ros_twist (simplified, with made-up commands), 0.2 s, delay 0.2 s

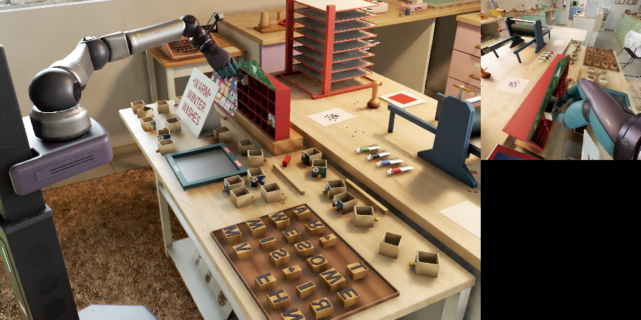R 729 92 216, 53 -16 -83, -28 -96 1, 2, tips 15 34 124, 16 59 126, 6 44 74, -10 40 66, -21 39 60. Base. Camera -339 -1151 788, 57 66 -49, 75 -66 -3

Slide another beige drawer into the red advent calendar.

twist: {linear: {x: 0.024, y: -0.004, z: -0.001}, angular: {x: 0.00, y: 0.00, z: 0.00}}
gripper: {position: 0.003}
thumb: {thumb_x: 0.000, thumb_y: 0.000, thumb_z: 0.000}
index: {index_x: 0.000, index_y: 0.000, index_z: 0.000}
middle: {middle_x: 0.000, middle_y: 0.000, middle_z: 0.000}
ring: {ring_x: 0.000, ring_y: 0.000, ring_z: 0.000}
little: {little_x: 0.000, little_y: 0.000, little_z: 0.000}
cmd_vel: {linear: {x: 0.000, y: 0.000}, angular: {z: 0.00}}
